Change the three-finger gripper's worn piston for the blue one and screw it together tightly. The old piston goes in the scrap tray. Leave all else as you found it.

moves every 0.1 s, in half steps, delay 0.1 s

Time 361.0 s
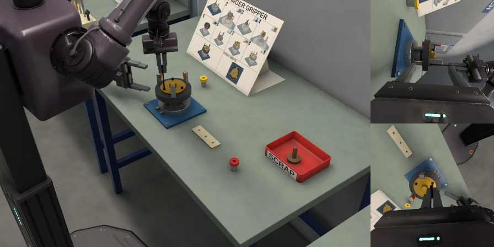C539 R474698561501600500405501469005e488584499 L458716579589500454500400500086e348655619

R506500500501384502500e511512501
R504500501500382500500e504506505
R501498502500384500500e504508507
R499498502500384500500
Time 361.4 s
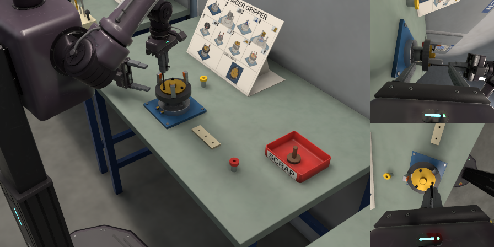C539 R475698562500600500464500407005e489585499 L458716579589500454500400500086e348655619

R499500502500392500500
R500500500502432499500
R499502498502476499500
R501506496
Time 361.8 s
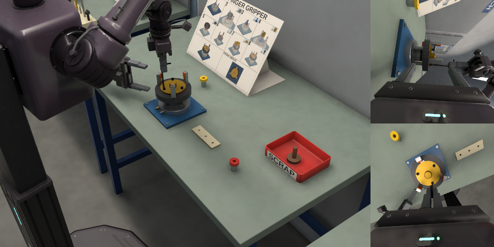C539 R474698563500600500526500403005e486583500 L457716579589500454500400500086e348655619

R501510496
hold
hold
R499500496500548500500
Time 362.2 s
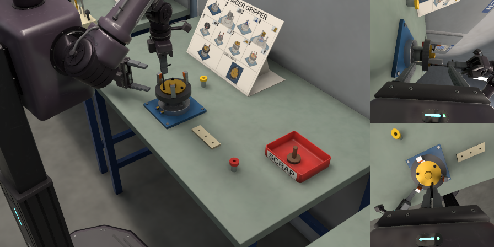C539 R474699563500600500526500403005e486584501 L458716579589500454500400500086e348655619

R500500492500598500500
R500502492501616502500
R498502492501616502500
R496502493502616501500
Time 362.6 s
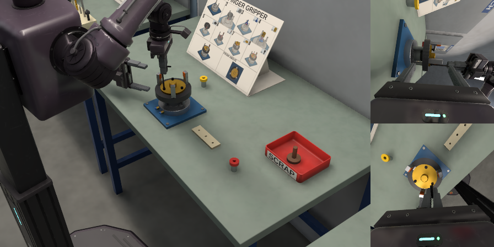C539 R474699562500600500458500409005e493589499 L458716579589500454500400500086e348655619

R496502493502618499500
R495502495500616500500
R495502495501616502500e518528499
R495502495502618501500
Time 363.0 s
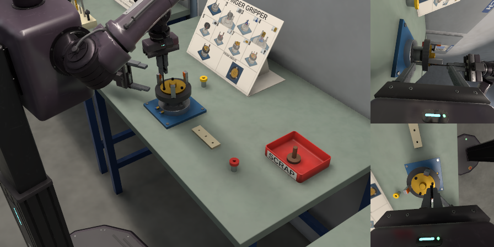C539 R474699561501600499403500474005e498596498 L458716579589500454500400500086e348655619

R495502497502618499500
R494500500500616500500
R496502501501616502500e512528505
R496502501501616502500
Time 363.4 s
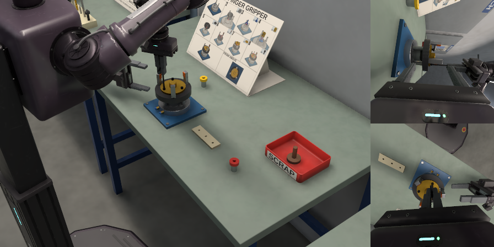C539 R472699561500600500419501559005e501602498 L458716579589500454500400500086e348655619

R496502501502616499500
R499502502500618500500e498510509
R499502502500616500500e496502507
R501502502500616500500e498504507
